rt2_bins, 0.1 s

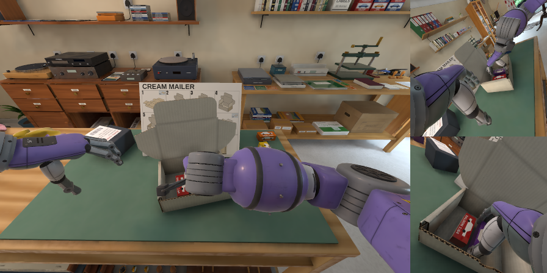R 476 40 881, 7 2 -100, 98 21 7, 65, tips 15 7 125, 21 82 126, 4 91 126, -13 91 121. L 409 246 1006, 16 -18 -97, -66 71 -25, 84, tips 15 3 124, 21 -96 125, 4 -96 125, -12 -96 122. Base. Head 0 38. Camera 183 0 1292, 79 0 -62, 0 -100 0

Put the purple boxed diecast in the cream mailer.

0 128 128 128 128 128 128 123 128 128 128 128 128 128 128 128 128 128 128 128 128 128 128 128 128 128 33 128 128 128 128 128 128 128 128 128 128 128 128 128 128 128 128 128
